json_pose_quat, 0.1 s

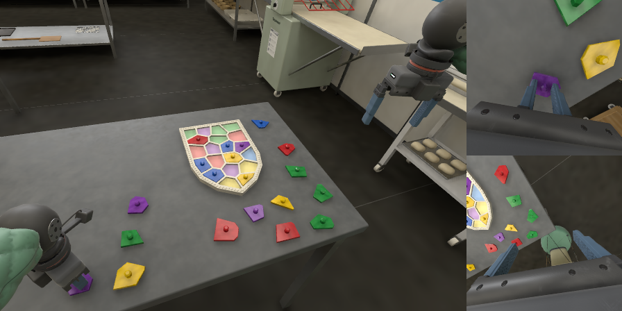R 638 69 307, 0 0 -100, 0 -100 0, 110. L 381 781 22, 0 0 -100, -57 -82 0, 28. Base. Camera 177 482 615, 72 -7 -69, -3 -100 8
{"right": {"position": [0.638, 0.069, 0.307], "rotation": [0.001, 1.000, 0.000, -0.001], "gripper": 0.110}, "left": {"position": [0.381, 0.781, 0.022], "rotation": [0.001, 0.954, -0.300, -0.001], "gripper": 0.028}, "base": [0.000, 0.000, 0.000]}

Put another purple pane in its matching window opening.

{"right": {"position": [0.638, 0.068, 0.307]}, "left": {"rotation": [-0.003, 0.954, -0.300, 0.000], "gripper": 0.024}}
